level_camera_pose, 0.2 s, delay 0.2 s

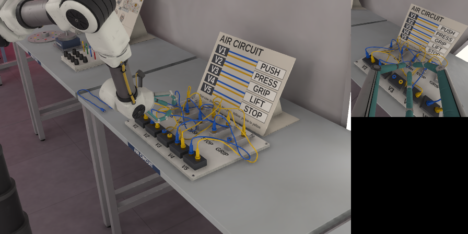R -75 738 1435, 48 53 70, 73 20 -66, 23, tips 0 -18 200, 16 9 199, -15 9 200. Base. Camera 902, -3 48 88, 100 7 0
R481685609548553570573520434023t500500500i500500500m500500500 B500500500

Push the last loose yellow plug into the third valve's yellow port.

R488686611528579554572519434023
